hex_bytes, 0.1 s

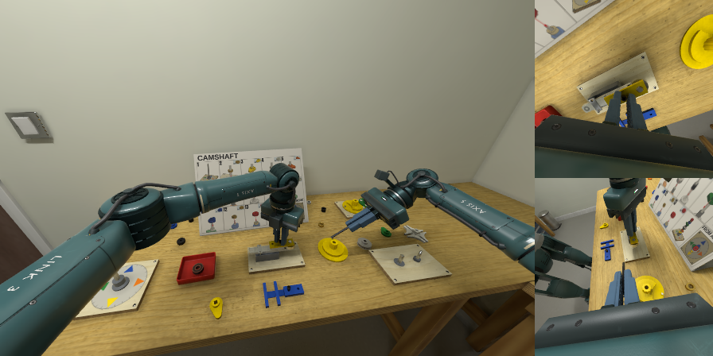R 237 347 382, -81 58 -13, -15 1 99, 4. L 40 411 392, 0 100 0, 86 0 -52, 12. Base. Camera 1311, 0 46 89, 100 0 0

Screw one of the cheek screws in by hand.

800800800800800800FEE800800800800800800EB3800800800
